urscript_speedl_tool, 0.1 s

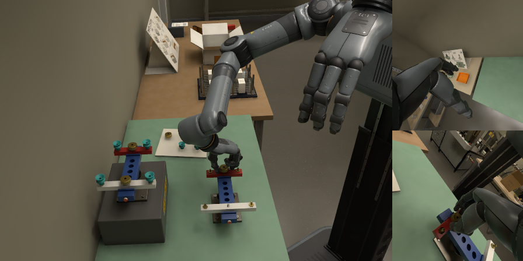R 58 762 870, 1 100 0, 90 -1 43, 31, tips 17 23 124, 26 70 124, 6 70 124, -13 40 67. L 192 286 471, 0 100 -1, 65 0 76, 96, tips 17 13 122, 29 -106 123, 6 -107 125, -18 -107 121. Base. Camera 875, -2 58 82, 100 4 0

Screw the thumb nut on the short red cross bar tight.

speedl(in_tool([0.005, -0.003, 0.001, 0.00, 0.00, 0.08]), a=5) # right
rq_move(199) # right
set_thumb([0.000, 0.000, 0.000]) # right
set_index([0.000, 0.000, 0.000]) # right
set_middle([0.000, 0.000, 0.000]) # right
set_ring([0.000, 0.000, 0.000]) # right
speedl(in_tool([0.000, 0.000, 0.000, 0.00, 0.00, 0.00]), a=5) # left
rq_move(0) # left
set_thumb([0.000, 0.000, 0.000]) # left
set_index([0.000, 0.000, 0.000]) # left
set_middle([0.000, 0.000, 0.000]) # left
set_ring([0.000, 0.000, 0.000]) # left
set_base([0.000, 0.000, 0.00])
